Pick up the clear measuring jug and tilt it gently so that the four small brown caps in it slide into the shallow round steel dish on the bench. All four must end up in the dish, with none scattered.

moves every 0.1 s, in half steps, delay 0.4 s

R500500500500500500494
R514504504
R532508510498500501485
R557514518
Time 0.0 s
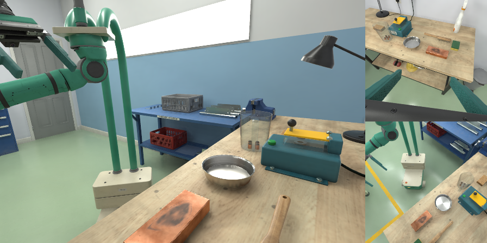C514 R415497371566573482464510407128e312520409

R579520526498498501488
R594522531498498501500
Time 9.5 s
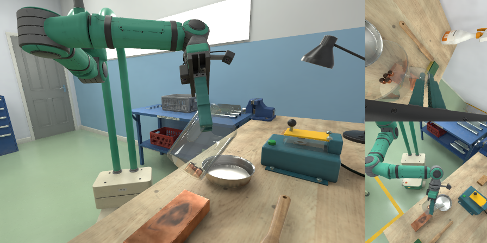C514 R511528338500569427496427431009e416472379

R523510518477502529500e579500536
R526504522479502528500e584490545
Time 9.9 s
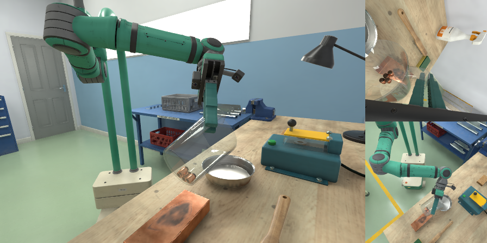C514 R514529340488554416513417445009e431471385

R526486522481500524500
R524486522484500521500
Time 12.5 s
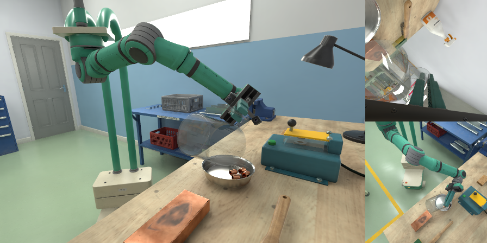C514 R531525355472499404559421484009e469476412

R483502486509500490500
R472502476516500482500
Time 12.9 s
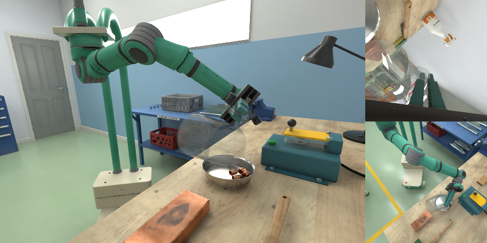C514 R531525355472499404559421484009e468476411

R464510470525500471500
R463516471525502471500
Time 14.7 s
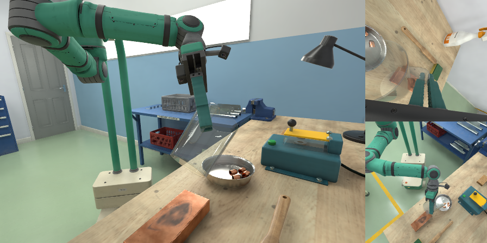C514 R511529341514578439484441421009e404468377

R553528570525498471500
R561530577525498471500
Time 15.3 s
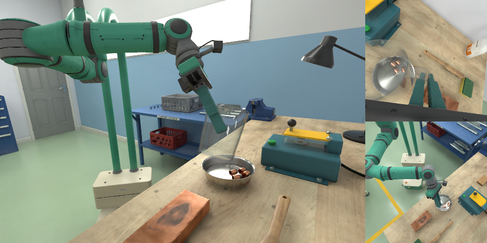C514 R525537359541583462469474409009e400485374

R569516589511498488500
R567506590505500493500
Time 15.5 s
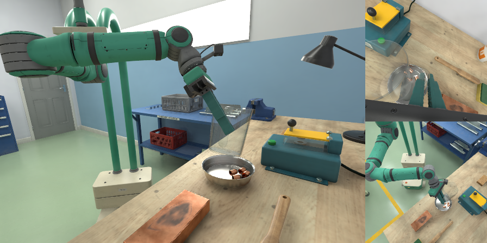C514 R533541369550581469466485407009e402492374

R566504588
R562518584
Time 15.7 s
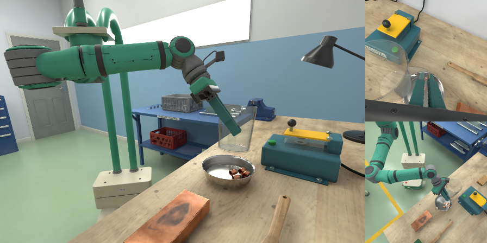C514 R540544378557578475466495406009e407498375

R553536573
R534548547
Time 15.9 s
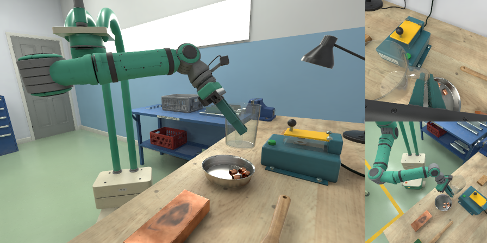C514 R548546388560577478466499406009e415500377

R512554521
R502542506
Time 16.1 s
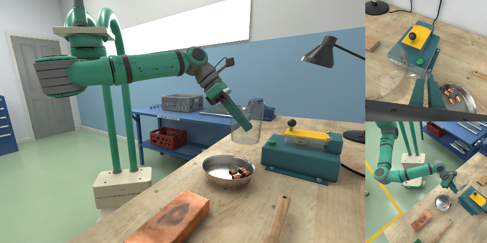C514 R555547398560577477466499406009e424500380

R503526503
R500512503
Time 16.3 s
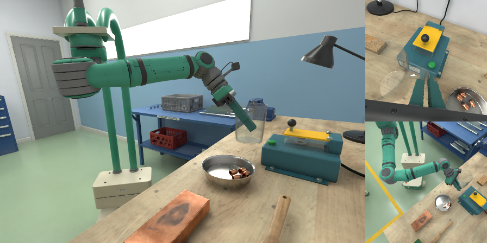C514 R560551405560577477465499406009e430503383

hold
hold
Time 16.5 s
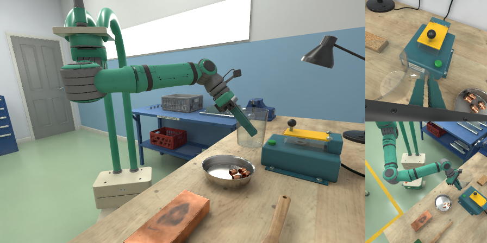C514 R561557406560577477465499406009e430507383

R500500500500500500500
R499500498
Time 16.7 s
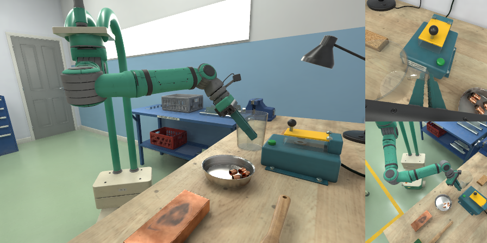C514 R561559406561576479466501406009e429508383

hold
hold
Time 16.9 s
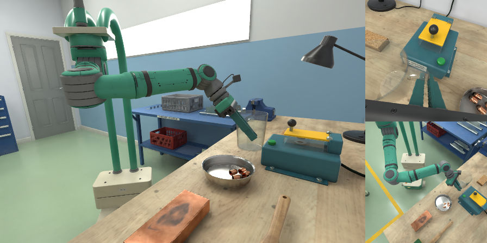C514 R561559406561576479466501406009e429508383

R499500498500500500525
hold
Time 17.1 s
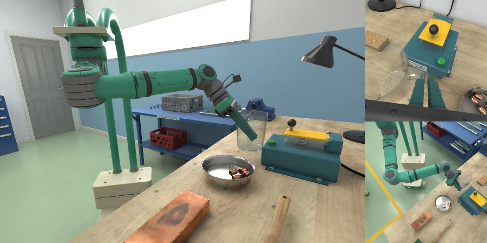C514 R561559406561576479466502406009e429508383

hold
hold
hold
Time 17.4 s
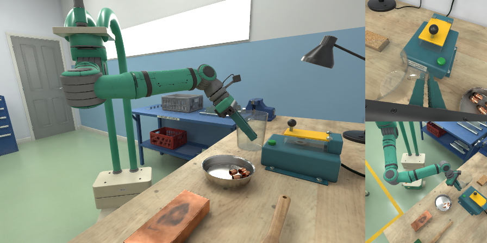C514 R561559406561576479466502406009e429509383

R500498503
hold
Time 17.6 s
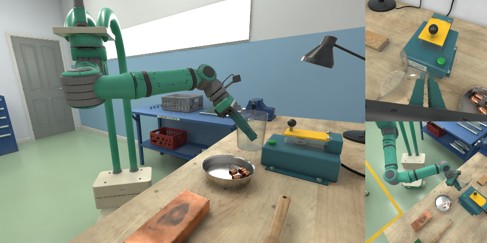C514 R561559406561576479466502406015e429509383

R490490501497500503500
R478480505
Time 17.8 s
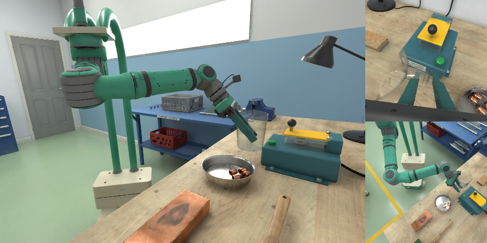C514 R561559406561576479466502406034e429508383

R464458509
R452438514
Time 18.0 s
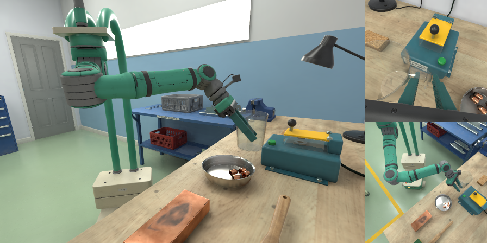C514 R561559407561576479466502406034e429508383

R446426519
R444422520
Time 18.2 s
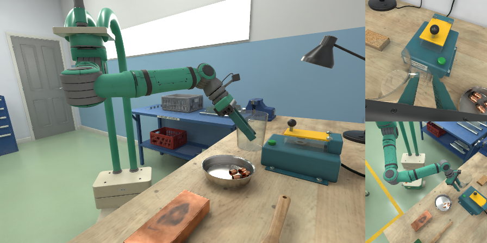C514 R559557408560577478466500406034e428507382

R448422522
R451424520
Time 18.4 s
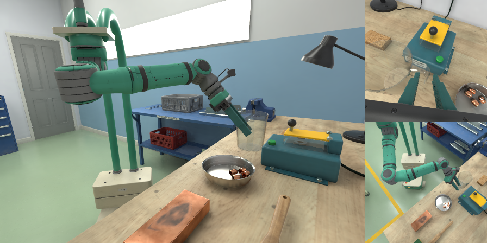C514 R554550409561576478466500406034e424503381

R463440515
R474458509
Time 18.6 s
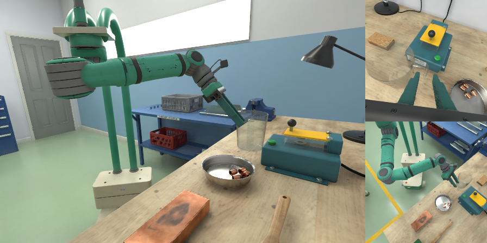C514 R547542411561576478466500406034e421499379

R487476506
hold
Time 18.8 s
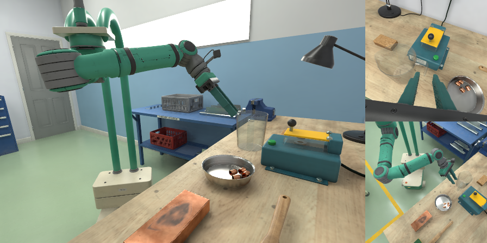C514 R542533413561576478466500406034e418494378

hold
hold
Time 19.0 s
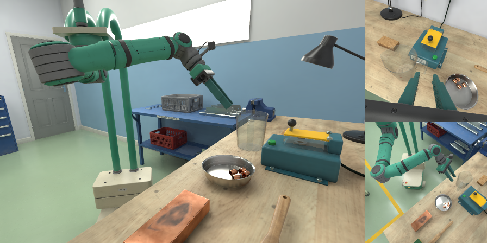C514 R539529414561577478466500406034e416491377

hold
hold
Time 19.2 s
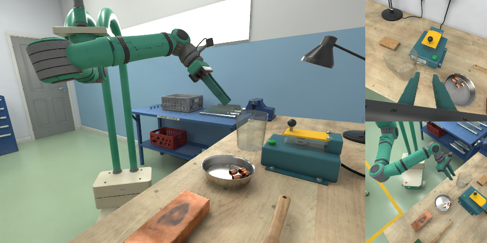C514 R538527414560577478466500406034e416490377

hold
hold
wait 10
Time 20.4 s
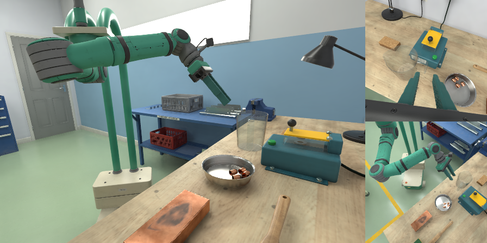C514 R538528414560577478466500406034e416490377

R500500500
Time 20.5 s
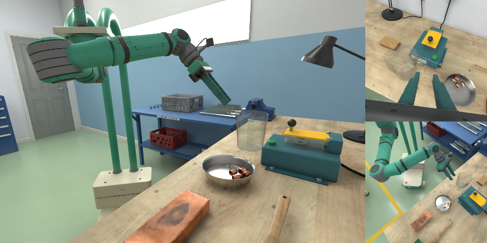C514 R539528414560577478466500406034e416490377

R501500502
done
